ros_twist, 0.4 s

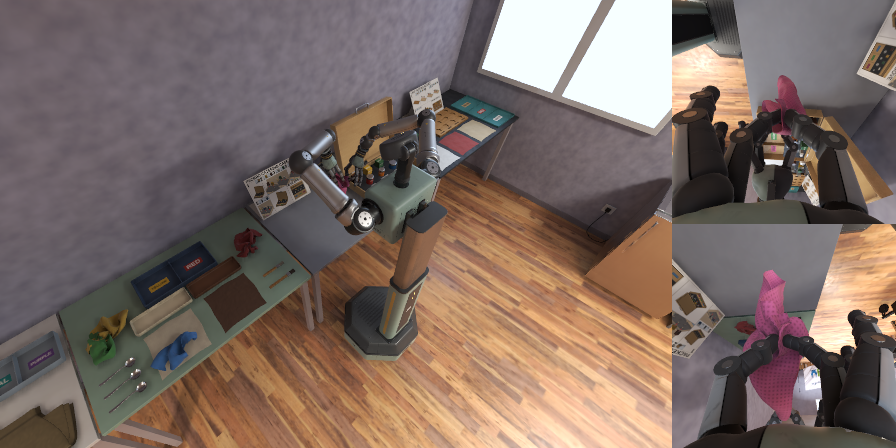R 500 -117 372, 0 57 -82, -100 1 0, 0, tips 0 -12 143, 23 77 145, 0 5 143, -23 78 145. L 512 13 464, 0 -17 -98, 100 0 0, 0, tips 0 8 145, 23 -78 145, 0 -4 147, -23 -77 145. Base. Camera -516 891 1618, 49 -43 -76, -67 -74 -1

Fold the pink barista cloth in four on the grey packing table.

right_twist: {linear: {x: 0.000, y: 0.000, z: 0.000}, angular: {x: 0.00, y: 0.00, z: 0.00}}
right_gripper: {position: 0.004}
right_thumb: {thumb_x: 0.000, thumb_y: -0.072, thumb_z: 0.023}
right_index: {index_x: 0.000, index_y: 0.039, index_z: -0.022}
right_middle: {middle_x: 0.000, middle_y: 0.090, middle_z: 0.037}
right_ring: {ring_x: 0.000, ring_y: 0.034, ring_z: -0.020}
left_twist: {linear: {x: 0.000, y: 0.000, z: 0.000}, angular: {x: 0.00, y: 0.00, z: 0.00}}
left_gripper: {position: 0.000}
left_thumb: {thumb_x: 0.000, thumb_y: 0.000, thumb_z: 0.000}
left_index: {index_x: 0.000, index_y: 0.000, index_z: 0.000}
left_middle: {middle_x: 0.000, middle_y: 0.000, middle_z: 0.000}
left_ring: {ring_x: 0.000, ring_y: 0.000, ring_z: 0.000}
cmd_vel: {linear: {x: 0.000, y: 0.000}, angular: {z: 0.000}}
